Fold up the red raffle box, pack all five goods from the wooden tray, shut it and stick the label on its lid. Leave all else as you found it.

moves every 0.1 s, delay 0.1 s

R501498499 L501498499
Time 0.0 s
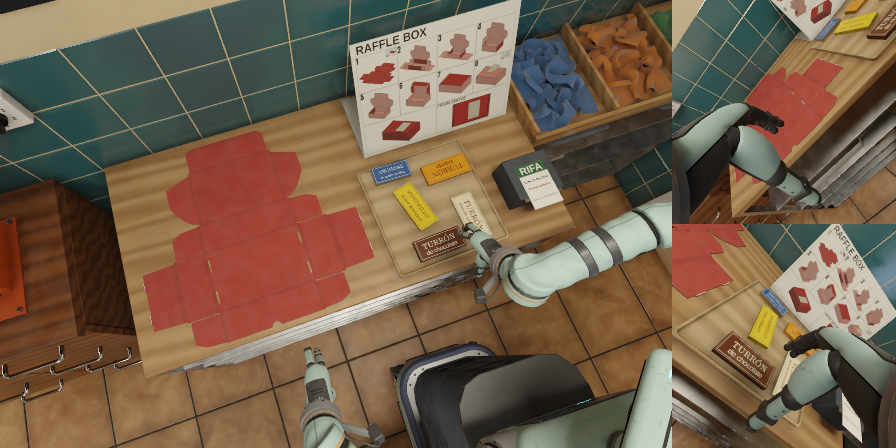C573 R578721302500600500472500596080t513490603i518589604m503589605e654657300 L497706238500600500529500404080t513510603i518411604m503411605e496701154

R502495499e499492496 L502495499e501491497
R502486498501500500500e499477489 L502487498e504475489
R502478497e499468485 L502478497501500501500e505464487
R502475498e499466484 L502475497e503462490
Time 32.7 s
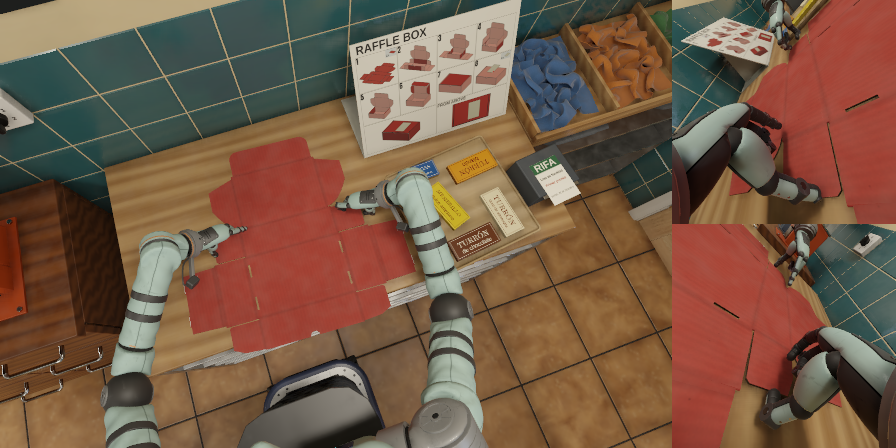C573 R516752336486599501402486512027t513512590i513567591m505537563e568731269 L438749316510599508425513435057t515508602i513411604m506464563e400723229

R496504498 Lt502499501
R494503497 Lt501499500
R493503497t501499500 Lt498498500
R493502498 Lt501499500
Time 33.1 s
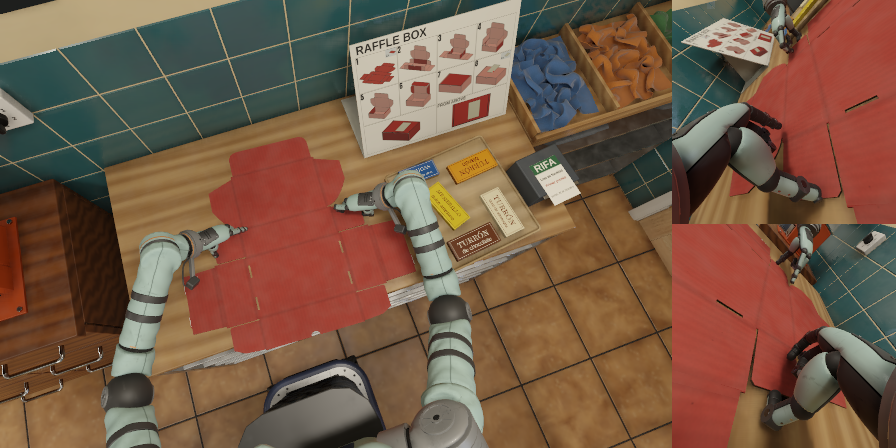C573 R515753335486599501402486512028t511511590i513568591m505537563e567732269 L439749316510599509425513435058t515508602i513411604m506464563e400723229

R494500498 Lt501498500
R495497498t503500500 Lt501498500
R493490497 Lt499496501
R490483496 Lt502496501
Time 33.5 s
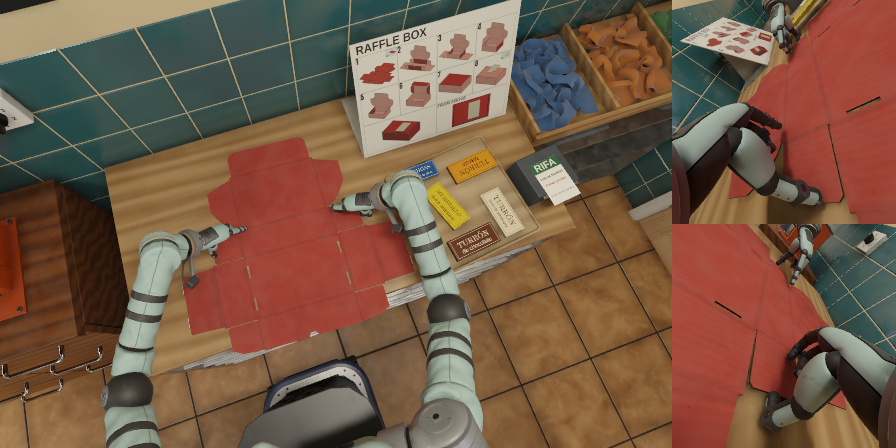C573 R513752335486599501402486512030t512510591i513568591m505537563e566732269 L438749316510599508425513435060t515510601i513411604m506464563e400723229

R489481496t502502500
R489481496
R488482496 Lt502496501
R493486497t501502499 Lt500497501
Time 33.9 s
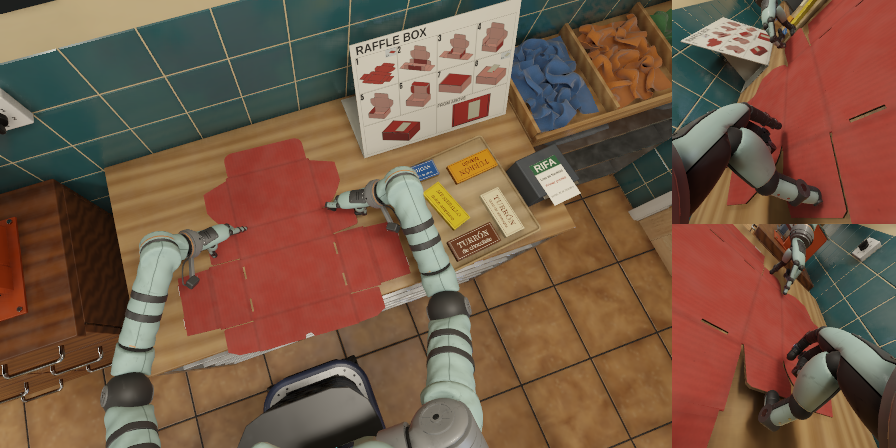C573 R509745334486599501402486512029t513510591i513568591m505537563e566730271 L438749316510599508425513435059t515509602i513411604m506464563e400722229

R515496503 Lt499497501
R533504508e510498498 Lt502497501
R525504505t499500500
Lt501497501
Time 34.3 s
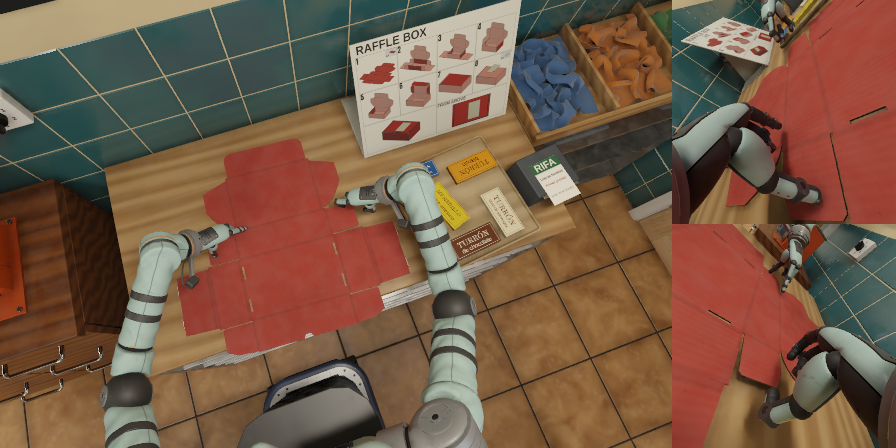C573 R517744336486599501402486512027t514512590i513568591m505537563e569728271 L438749316510599508425513435059t515509602i513411604m506464563e400722229

hold
R499498499t499499500 Lt498496501
L500500499t502497501
hold
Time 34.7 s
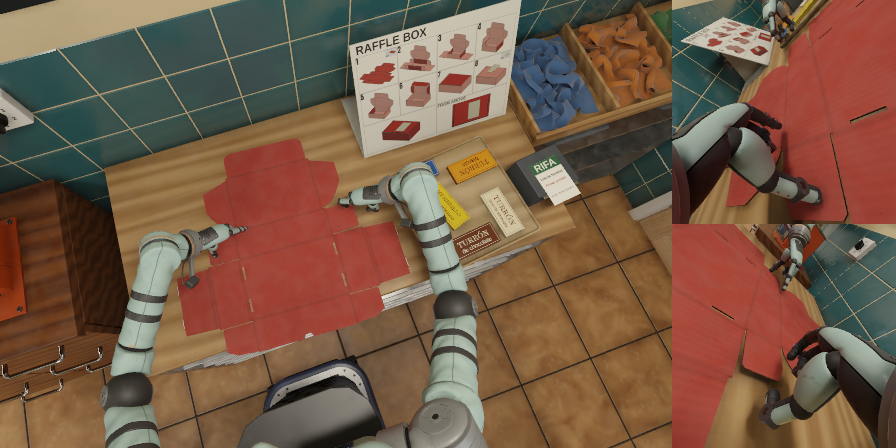C573 R518744336486599501402486512028t513511590i513568591m505537563e569728271 L438749316510599508425513435059t515509602i513411604m506464563e400722229

hold
R498499499 L500499499t500496502
R492503497 L500494499t499491502i500505501
R488508495 L500487498t498488497i500510498
R490513496 L500478498t498487490i500513493
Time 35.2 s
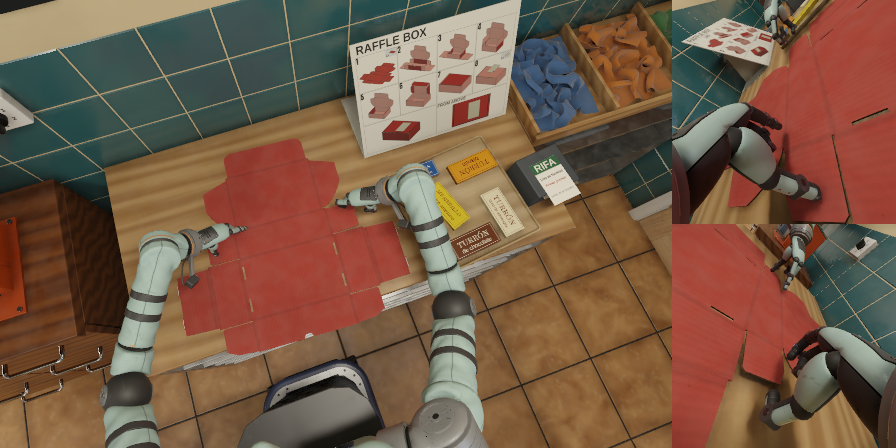C573 R515746336486599501402486512028t513511590i513568591m505537563e569729271 L438748316510599509425513435052t515504604i513414605m506464563e400722229

R494516497 L499472498t498489487i500514486
R496512497 L492481496t499492490i500510490
R495506496 L484494492t499495501i500506500m500500499
R493502496 L481500490t500499498i500500498m499500500
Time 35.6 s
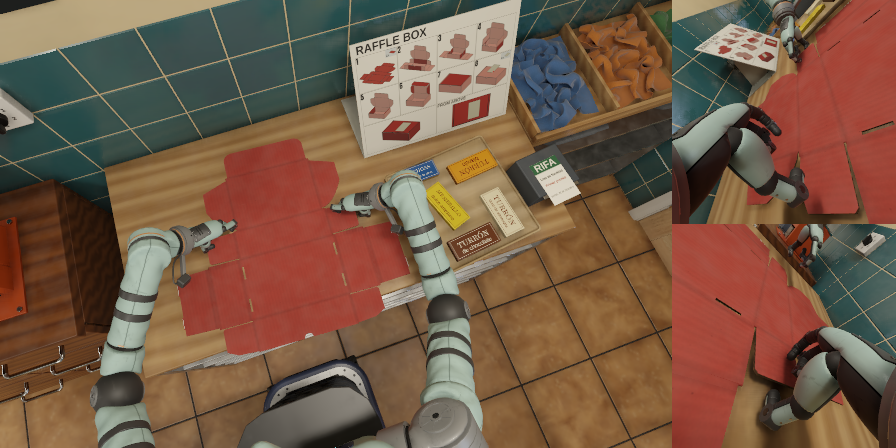C573 R513752335486599501402486512028t513511590i513568591m505537563e566732269 L436740315510599509425514435030t513490592i513431593m506464563e397719230

R492499497 L480500490t500497499i500503499
R488499496 L481501490t501488495i502512494m500500498
R484499496500499500500 L481501490t502481495i503519493m500500497
R480499495500498500500 L481501491t500503499i500497499m500500501
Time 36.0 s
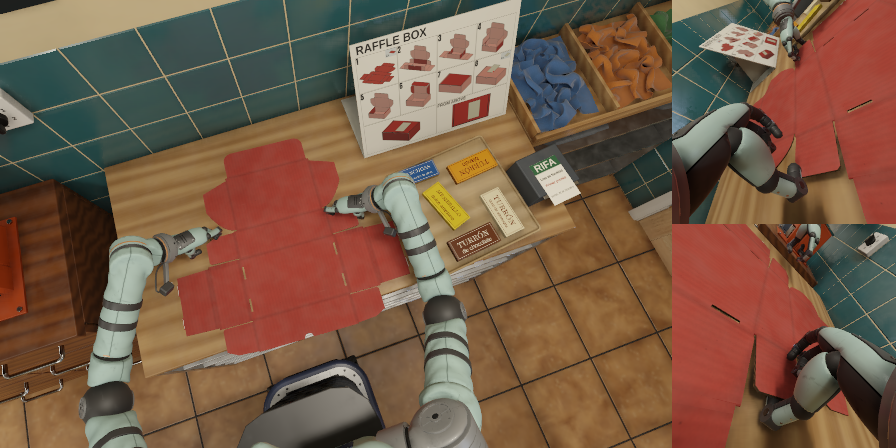C573 R508752334486599501402486512028t513511590i513568591m505537563e565733269 L427741311511599509425514435019t513483591i514438591m505464561e392719225

R476499494500498500500 L481500491m500500502
R474499494500498500500t501500500 L481500491
R474499494500498500500e481502502 L481500490
R476499495501498501500e481502501 L481500490
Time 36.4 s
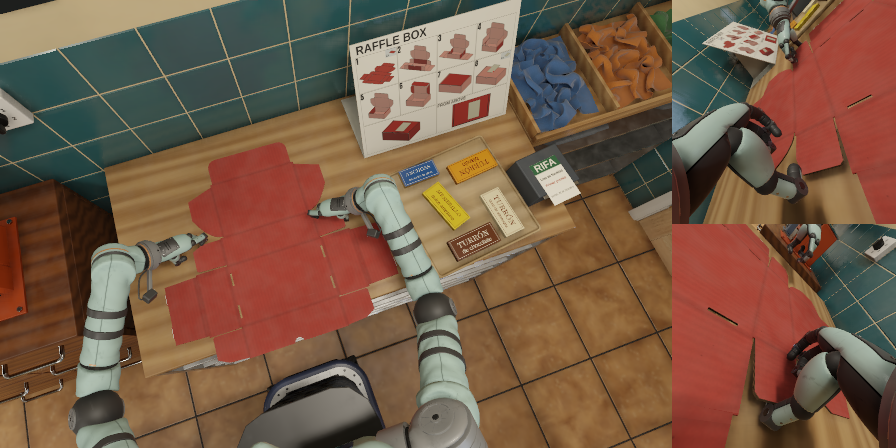C573 R496753331487599500401487508028t513511590i513568591m505537563e557733270 L418741307511599509425514435028t513488590i513433591m505464562e387720220

R479499495 L482500491
R485499496500499500500 L482499491
R491499497 L484499491
L490500495
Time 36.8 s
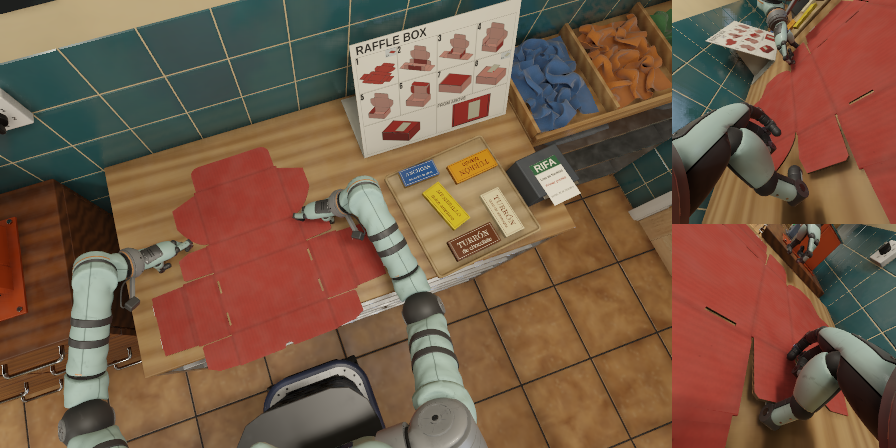C573 R489752330487599500401487506028t513511590i513568591m505537563e553733270 L410742303511599509425514435028t513489590i513432591m505464563e384719217

R499499499 L497499498
hold
hold
L501499499
hold
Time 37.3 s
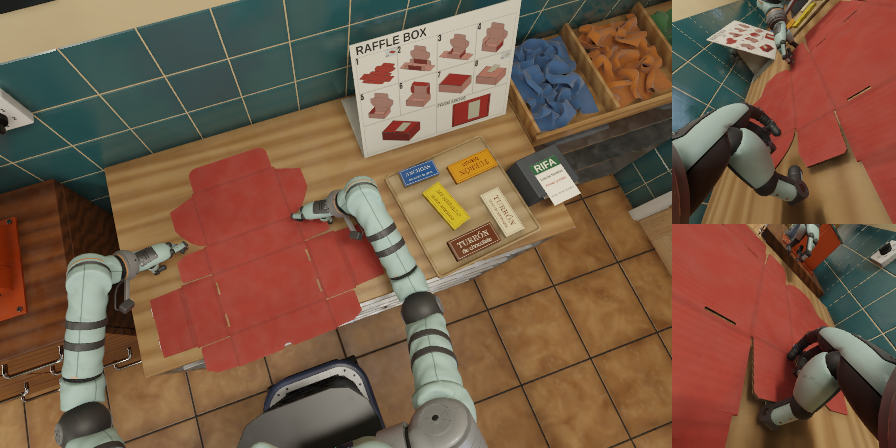C573 R489752330486599501401486506028t513511590i513568591m505537563e552733271 L409742303511599509425514435028t513489590i513432591m505464563e383719215

hold
L501499500
hold
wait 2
L506509493500498500500
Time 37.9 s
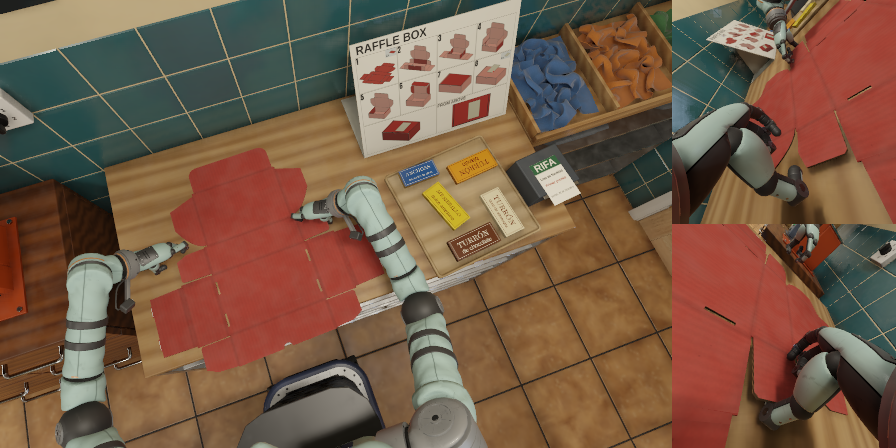C573 R489752330486599501401486506028t513511590i513568591m505537563e552733271 L409742303511599509425514435028t513489590i513432591m505464563e383719216

L511518489500497500500
Rt499500500 L508520492
L503520497500499500500
L502516500
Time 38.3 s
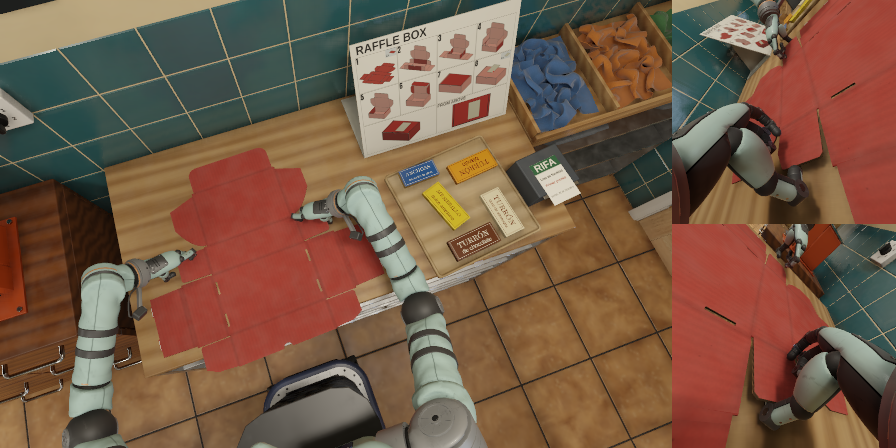C573 R489752330486599501401486506028t513511590i513568591m505537563e552733271 L412750300510599509427514433028t513489590i513432591m505464563e384724212

L502510500
L504504500
L506503501
L507503503
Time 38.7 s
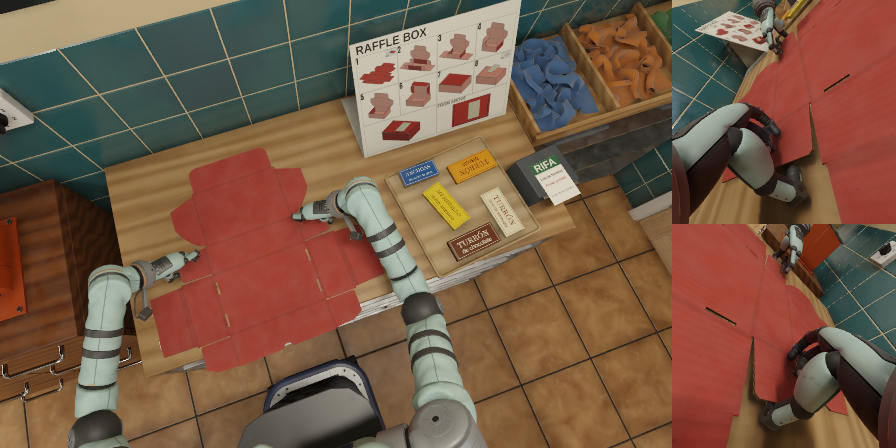C573 R489752330486599501401486506028t512511590i513568591m505537563e552733271 L413753300510599509427514433028t512489590i513432591m505464563e386726211

L507503503
R502499499500498500500 L507501502
R503498498500496500500 L508498502t502500500e506504503
R501492498 L507492501
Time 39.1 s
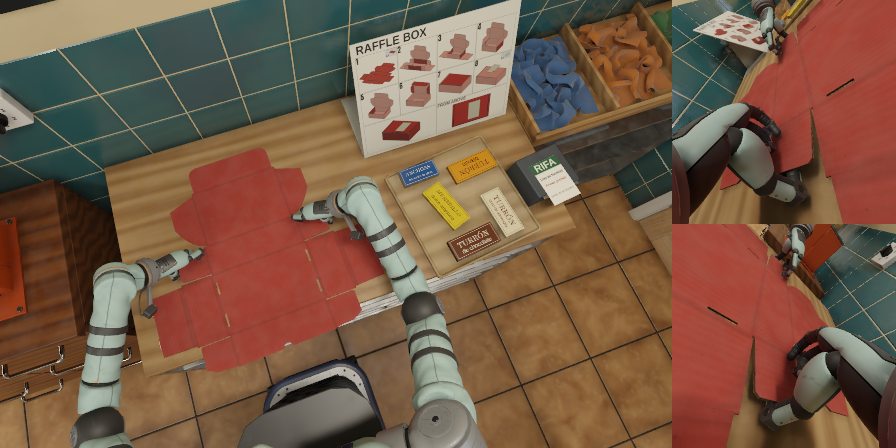C573 R489752330486599500401486503028t512511590i513568591m505537563e553733271 L416753302510599509427513433028t512489590i513432591m505464563e387726213

R498485497 L506486500
R495482496 L507483501
R492483495t501500500 L508483502t499500500
R490486495 L510485503
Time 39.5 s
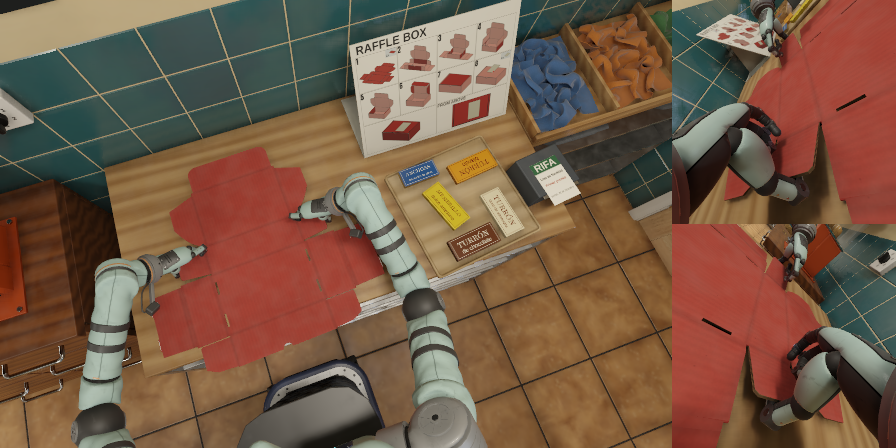C573 R487746329486599500401486503028t512511591i513568591m505537563e553731273 L419747303510599509427514433028t514489590i513432591m505464563e387724215

R490488496 L512488503
R494493497 L508492502
R498496498
hold
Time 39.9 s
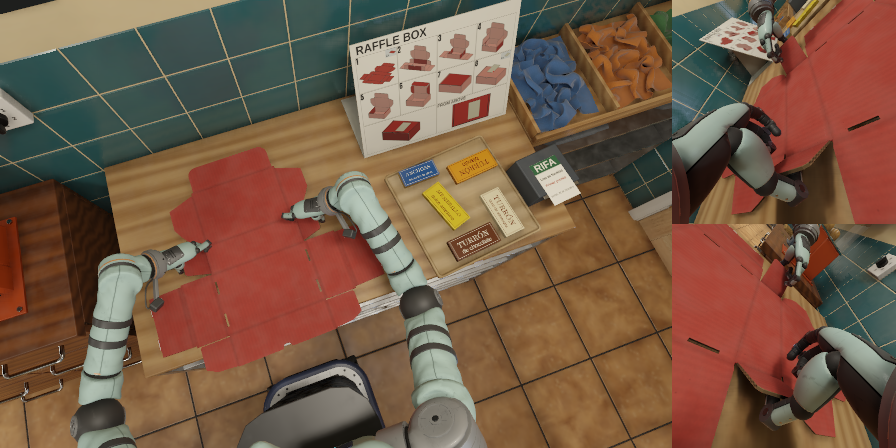C573 R484744328486599500401486503029t513511591i513568591m505537563e551730274 L422744304510599509427514433029t513489591i513432591m505464563e387723217

hold
hold
R500499499
R494496496 L507495502t501499500
R483489492t500501500 L518490506
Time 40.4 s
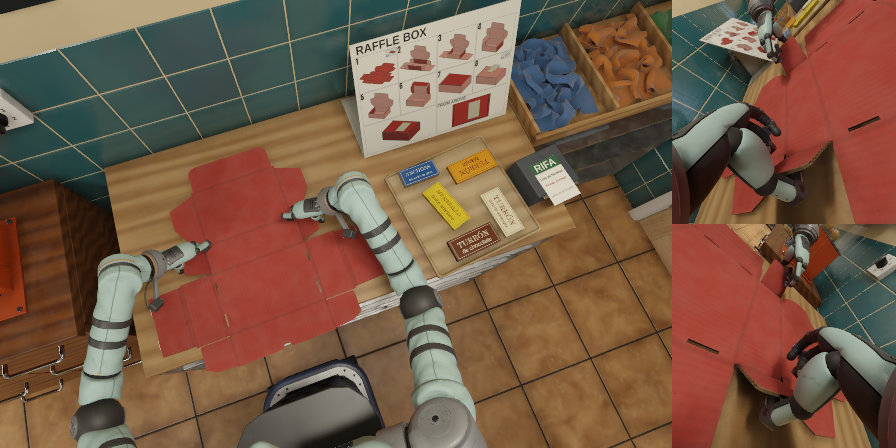C573 R483743327486599500401486503029t513511591i513568591m505537563e551730274 L423744304510599509427514433029t513489591i513432591m505464563e388723218

R475488490 L525489509
R473493488e480500500 L528493509
R474498488500500502500 L526498509501500499500
R477504490500500504500 L524504507502500498500
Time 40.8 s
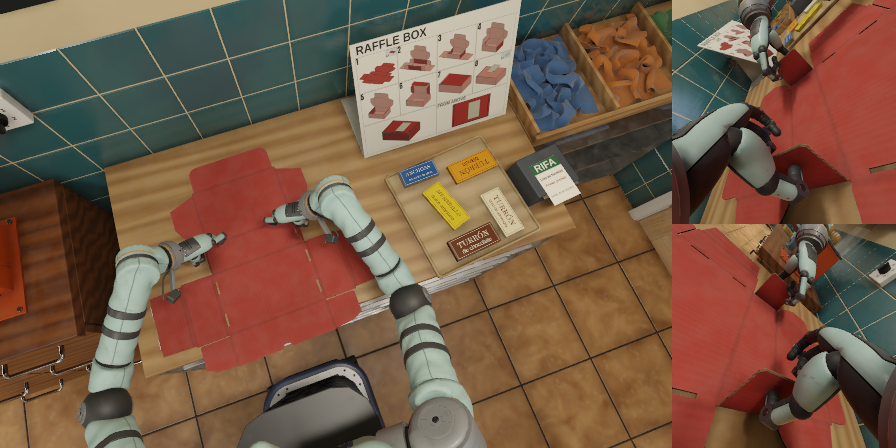C573 R473740323486599500401486503028t513511591i513568591m505537563e545729274 L433741308510599509427514433028t513489591i513432591m505464563e391722223

R481508492500500505500 L520507506504500496500
R485510493500500507500 L516509504506500495500
R489509494501500509500 L512509503507500494500
R493508495501500510500 L508508502507500493500t500501500
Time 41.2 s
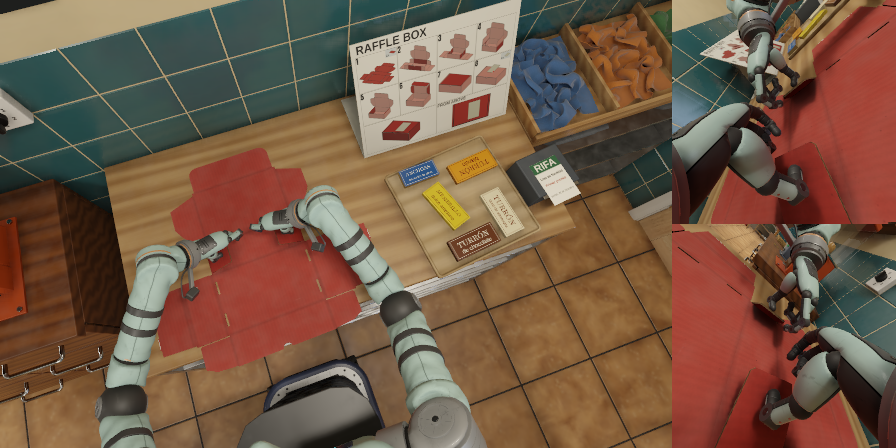C573 R464744320477597500403477503028t513511591i513568591m505537563e540732271 L441745311517597515428523434028t513488591i513432591m505464563e397726224

R496506497500501508500 L505506500506500494500
R498503498500501506500 L503503499504500495500
R500501499501500504500 L501501499502500497500
Rt500499499
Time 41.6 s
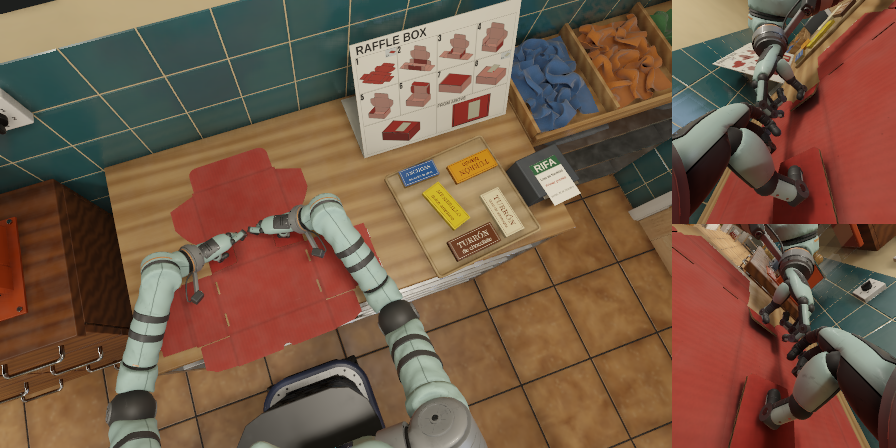C573 R462747319466594501406466503028t513512591i513568591m505537563e540737266 L443748312525594522431534436029t513489591i513432591m505464563e400731220

hold
hold
R503493500500500498500t499499500 L498494498499500502500
R507484502499500493500 L493485497496500505500
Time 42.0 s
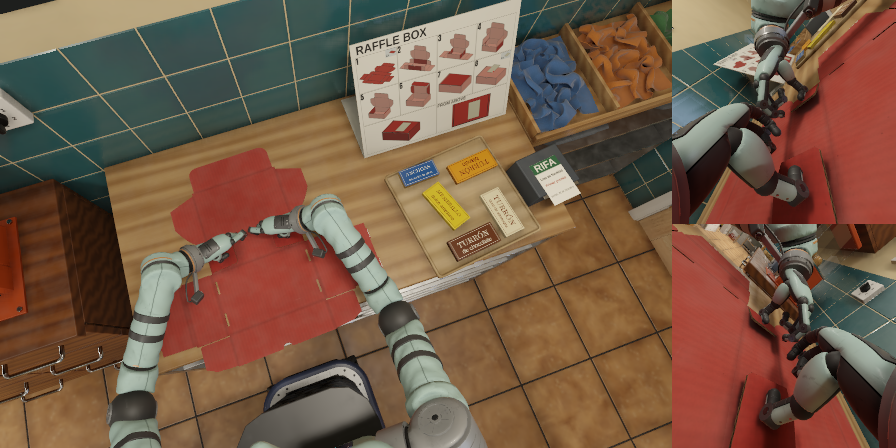C573 R462747320467594501406466503028t513512590i513568591m505537563e540737266 L443748312525594522431533436029t513489591i513432591m505464563e400732220

R515477505499500490500 L486478494493500508500
R524474508500500489500t500499500 L477475490492500508500t499500499e483477507
R529472510500500490500 L471472488493500507500t499500500
R531468511500500493500t501500500e513477518 L470468487495500505500
